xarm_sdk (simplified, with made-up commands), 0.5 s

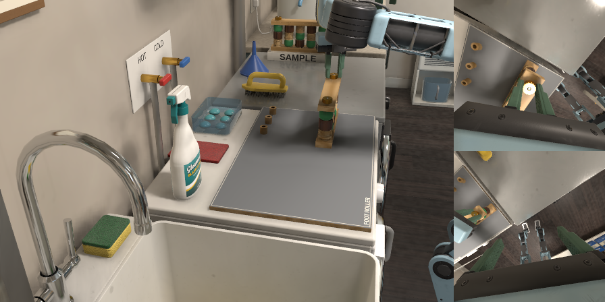R 428 -56 1173, 0 0 -100, 0 -100 0, 110. L 488 151 1004, 0 0 -100, -80 -60 0, 24. Base. Camera -92 1441 1509, 53 -69 -48, -80 -59 -3
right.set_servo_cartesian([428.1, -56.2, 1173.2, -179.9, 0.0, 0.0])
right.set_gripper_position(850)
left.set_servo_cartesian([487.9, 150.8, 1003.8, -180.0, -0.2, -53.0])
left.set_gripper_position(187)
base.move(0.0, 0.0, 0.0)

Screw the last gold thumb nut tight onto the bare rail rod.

right.set_servo_cartesian([428.2, -55.9, 1173.2, -179.9, 0.0, 0.0])
left.set_servo_cartesian([487.9, 151.5, 1003.0, -180.0, -0.2, -24.3])
left.set_gripper_position(284)
base.move(-0.2, 0.1, 0.0)
